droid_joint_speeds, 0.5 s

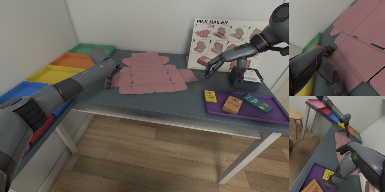R joints 69 63 -41 80 112 -85 -45, 631 -230 941, 0 0 -100, 21 98 0, 96, tips 17 -13 122, 29 106 123, 6 107 125, -18 107 121. L joints 59 48 -53 68 46 -62 41, 768 306 779, 0 9 -100, -99 -14 -1, 96, tips 17 35 108, 32 -128 109, 6 -130 110, -20 -127 107. Torso joints 479. Base. Head 9 41. Camera 133 12 1242, 74 11 -66, 15 -99 0

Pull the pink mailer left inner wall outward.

[0.00, -0.01, 0.00, -0.01, 0.00, 0.00, 0.00, 0.00, 0.000, 0.000, 0.000, 0.000, 0.000, 0.000, 0.000, 0.000, 0.000, 0.000, 0.000, 0.000, 0.00, -0.01, 0.00, -0.02, 0.00, 0.00, -0.01, 0.00, -0.002, -0.028, 0.016, -0.001, 0.023, 0.012, 0.000, 0.012, 0.004, -0.001, 0.003, 0.004, 0.000, 0.000, 0.000, 0.000, 0.00, 0.00]
